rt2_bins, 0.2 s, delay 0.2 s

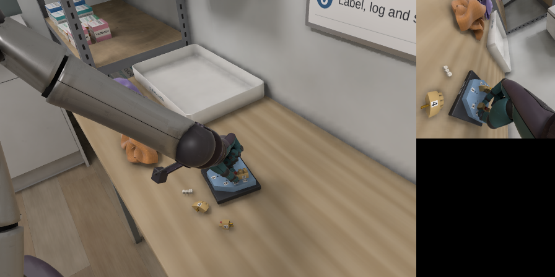R 554 45 48, 35 -28 -90, 62 79 0, 3, tips 15 33 124, 16 58 126, 7 43 71, -10 40 63, -21 39 57. Camera 134 -365 604, 53 60 -60, 68 -72 -12

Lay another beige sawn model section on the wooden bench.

0 127 115 142 126 126 129 254 128 128 128 128 128 128 128 128 126 128 128 127 128 128 128
